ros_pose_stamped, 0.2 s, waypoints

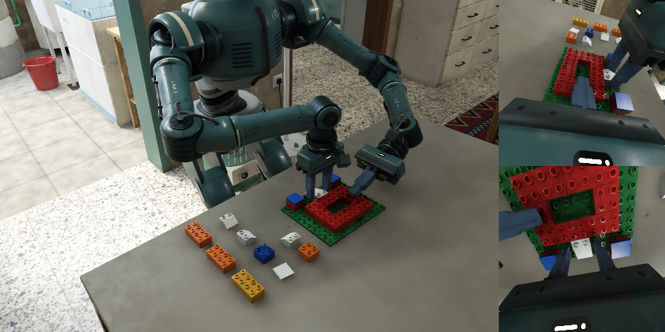R 446 -93 31, 0 0 -100, -2 -100 0, 43. L 516 -43 40, -1 -91 -41, -100 1 -1, 0. Base. Camera 952 -687 626, -66 50 -56, 63 78 -4
right_pose: {position: {x: 0.4464, y: -0.0932, z: 0.0312}, orientation: {x: 1.000, y: -0.010, z: 0.001, w: 0.000}}
right_gripper: {position: 0.0435}
left_pose: {position: {x: 0.5158, y: -0.0425, z: 0.0399}, orientation: {x: 0.588, y: -0.599, z: 0.384, w: 0.384}}
left_gripper: {position: 0.0000}
base: {forward: 0.0000, left: 0.0000, turn_left: 0.000}

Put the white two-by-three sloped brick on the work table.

right_pose: {position: {x: 0.4470, y: -0.0941, z: 0.0248}, orientation: {x: 1.000, y: -0.009, z: 0.002, w: 0.000}}
left_pose: {position: {x: 0.5155, y: -0.0415, z: 0.0311}, orientation: {x: 0.592, y: -0.601, z: 0.378, w: 0.380}}
